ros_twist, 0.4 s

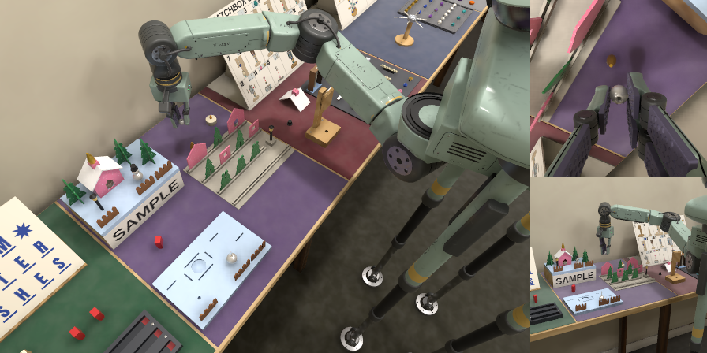R 808 78 132, 4 -8 -100, 92 39 1, 15. Base. Camera 305 590 827, 25 -52 -82, -90 -44 0

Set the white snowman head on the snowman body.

twist: {linear: {x: -0.140, y: 0.120, z: 0.031}, angular: {x: 0.01, y: 0.01, z: -1.14}}
gripper: {position: 0.000}
cmd_vel: {linear: {x: 0.000, y: 0.000}, angular: {z: 0.000}}
